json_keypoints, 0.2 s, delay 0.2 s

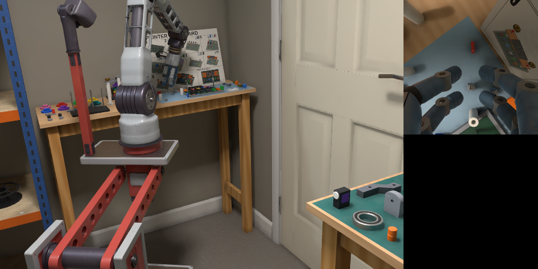R 782 -10 913, 0 28 -96, 100 0 0, 20, tips 18 -18 147, 18 18 147, -18 18 147, -18 -18 147. Base. Camera -1076 -506 1272, 93 17 -32, 16 -98 -6
{"arm": {"points": [781.7, -43.7, 1028.3, 761.9, -10.4, 913.1, 801.6, -10.3, 913.1], "thumb": [18.4, -18.0, 146.8], "index": [18.4, 17.7, 146.8], "middle": [-18.4, 18.3, 146.8], "ring": [-18.4, -17.9, 146.7]}, "base": [0.0, 0.0, 0.000]}

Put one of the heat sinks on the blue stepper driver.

{"arm": {"points": [778.6, -41.0, 1009.0, 760.0, -6.8, 893.8, 799.5, -7.7, 893.9], "index": [18.4, 17.6, 146.8], "middle": [-18.4, 18.4, 146.4], "ring": [-18.4, -18.0, 147.0]}}
